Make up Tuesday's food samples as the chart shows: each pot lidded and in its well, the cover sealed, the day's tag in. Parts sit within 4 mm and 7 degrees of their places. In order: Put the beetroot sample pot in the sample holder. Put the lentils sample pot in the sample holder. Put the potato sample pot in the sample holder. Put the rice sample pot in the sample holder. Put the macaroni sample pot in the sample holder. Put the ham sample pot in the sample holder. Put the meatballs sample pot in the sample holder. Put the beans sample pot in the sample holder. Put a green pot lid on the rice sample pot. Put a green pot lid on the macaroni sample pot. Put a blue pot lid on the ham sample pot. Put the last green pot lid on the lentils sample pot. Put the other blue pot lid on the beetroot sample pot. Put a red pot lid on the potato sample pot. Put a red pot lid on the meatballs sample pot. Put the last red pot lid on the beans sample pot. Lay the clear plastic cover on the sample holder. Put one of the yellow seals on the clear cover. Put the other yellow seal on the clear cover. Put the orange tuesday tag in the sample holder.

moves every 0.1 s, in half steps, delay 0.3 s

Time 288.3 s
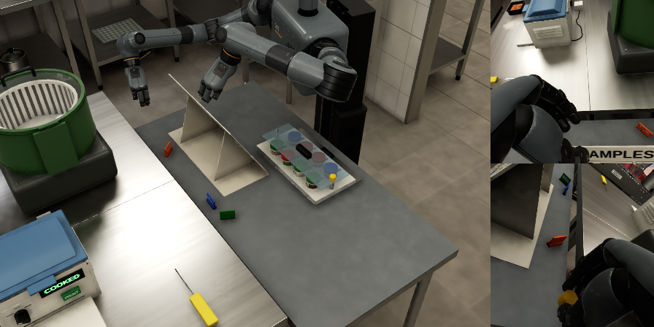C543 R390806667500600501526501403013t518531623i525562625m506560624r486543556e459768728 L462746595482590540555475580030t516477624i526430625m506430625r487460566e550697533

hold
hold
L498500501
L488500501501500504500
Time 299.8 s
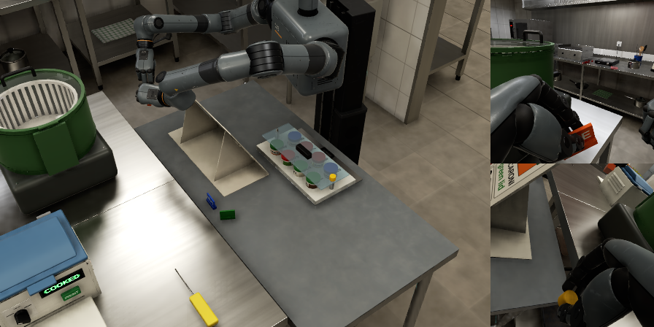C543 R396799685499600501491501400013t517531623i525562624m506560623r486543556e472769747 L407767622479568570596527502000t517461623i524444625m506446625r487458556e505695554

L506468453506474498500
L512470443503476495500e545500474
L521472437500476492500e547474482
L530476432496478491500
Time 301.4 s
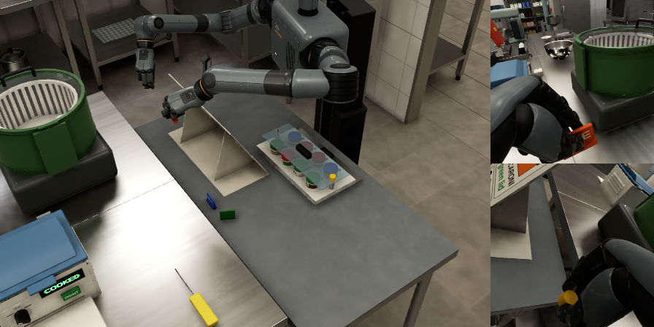C543 R396799685499600501491501400013t517531623i525562624m506560623r486543556e472769747 L435750574464585538584512553000t517461623i524444625m506446625r487458556e554699533

L506500498
Rt502514496 L500500500499500498500
hold
hold
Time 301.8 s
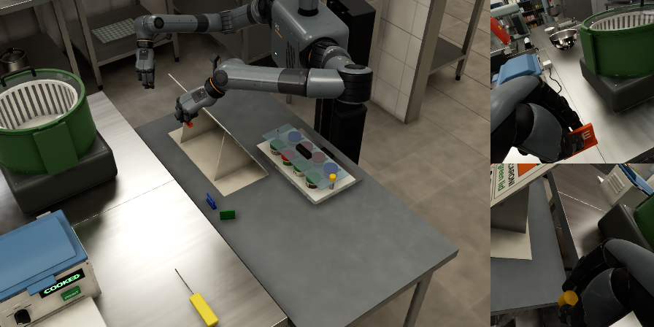C543 R396799685499600501491501400013t516531623i525562624m506560624r486543556e472769747 L445750570473591531585509551000t517461623i524444625m506446625r487458556e561699533

L500500500 B499500500
B491500500
B476500500
B461500500
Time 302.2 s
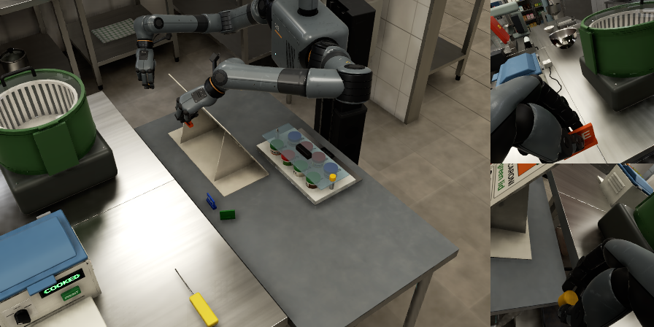C543 R395799685499600501491501400013t516531623i525562624m506560624r486543556e472769747 L445750570473591530585508551000t517461623i524444625m506446625r487458556e561699533

B452500500
B449500500
B453500500
B464500500
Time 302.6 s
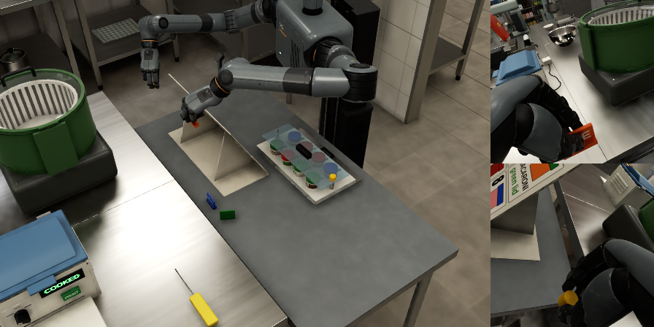C543 R402800688500600501491501400013t516531623i525562624m506560624r486543556e481769750 L451751573474592531586507551000t517461623i524444625m506446625r487458556e569699536

B481500500
B492500501
B489500505
B478500511
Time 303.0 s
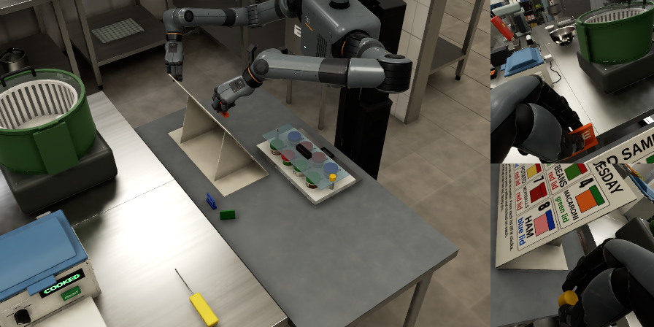C543 R424798696499600500491500400013t516531623i525562624m506560624r486543556e499769757 L473749581473591530585509551000t517461623i524444625m506446625r487458556e588699543

Lt501485494i499510496r500499500 B466499517
B456499522
R515490502 L519492503 B447499525
B441499527
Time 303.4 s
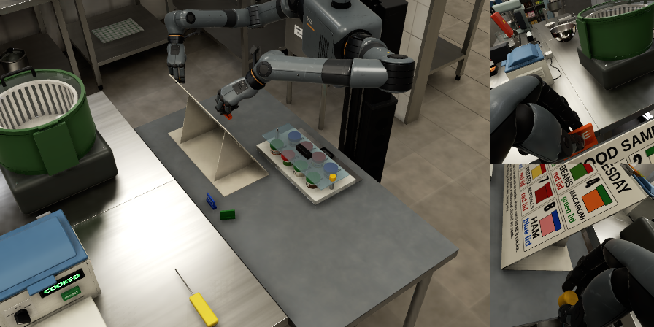C543 R426800695500600501493501400013t516531623i525562624m506560624r486543556e504769758 L476751580474592530585507552000t517461623i524444625m506446625r487458556e595699545

B436498530
B434498532
B433498531
Rt503513496i500492497 B435498530
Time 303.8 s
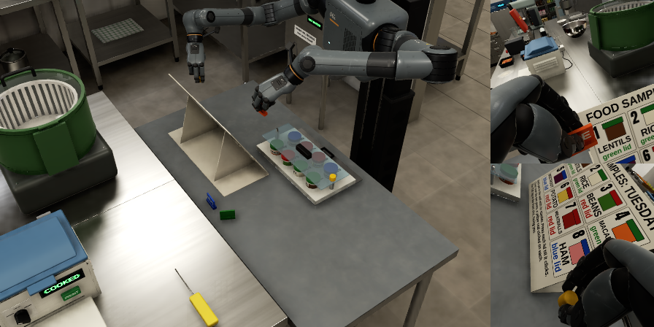C543 R447798692499600501500501400013t516531623i525562624m506560624r486543556e517769760 L506750582471591528581508558000t516461623i524445625m506446625r486457556e624699555

B438498529
B444498526
B451499521
Rt502515496i499491497m500494498 B461499516
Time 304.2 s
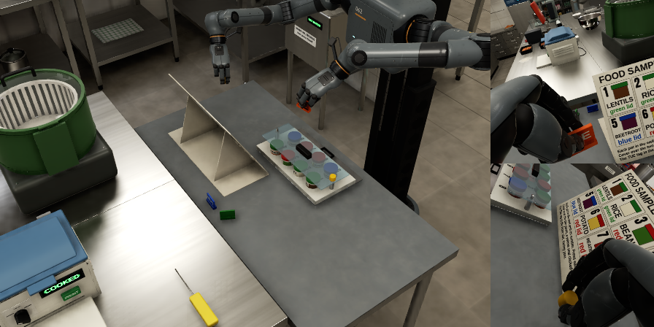C543 R471799690499600501509501400013t516531623i525562624m506560624r486543556e535769765 L540750586468591525575508566000t516461623i524445625m506446625r486457556e661699570

R496504501 L494502500 B472500512
B483500508
hold
Rt501514496m500495498
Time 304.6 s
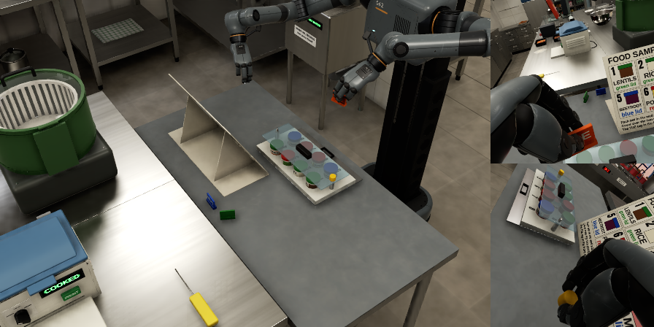C543 R490798691499600500516501401013t517531623i525562624m506560623r486543556e548769770 L566750592466591523570508571000t516461623i524445625m506446625r486457556e687699584

R495502497t501512496i500492497
Rm500496498
Ri500493498
hold
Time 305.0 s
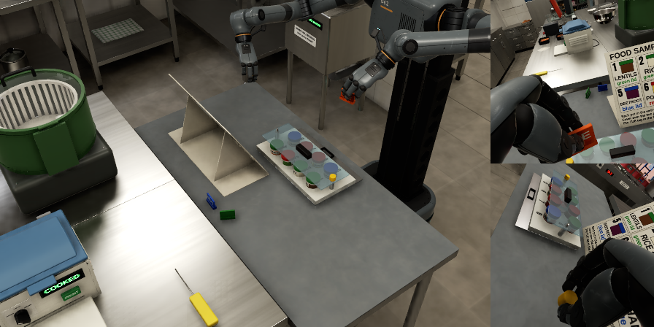C543 R493799691499600500517501402013t517531623i525562624m506560624r486543556e551769771 L570750593466591522569508572000t516461623i524445625m506446625r486457556e692699587

Rt502515496i500492498m500495498
Ri499491497m500494498
Ri499490497
hold
